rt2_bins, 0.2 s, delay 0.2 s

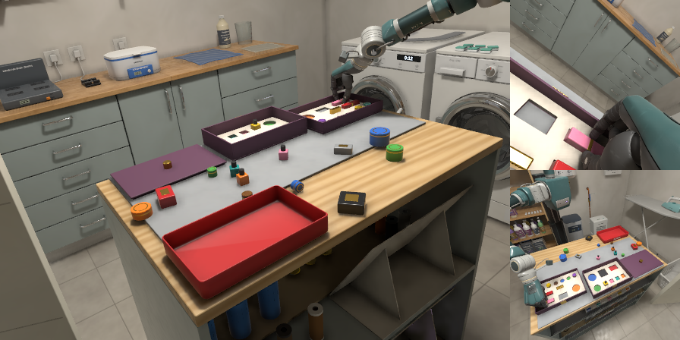R 584 -535 41, 5 -2 -100, 90 -43 6, 8, tips 15 31 124, 16 64 126, 7 45 62, -10 43 56, -22 42 51. Base. Camera 159 695 449, 49 -75 -45, -86 -50 -10

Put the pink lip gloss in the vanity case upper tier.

0 128 128 128 128 128 128 217 128 127 128 128 128 128 128 128 128 128 128 128 128 128 128 128 128 128
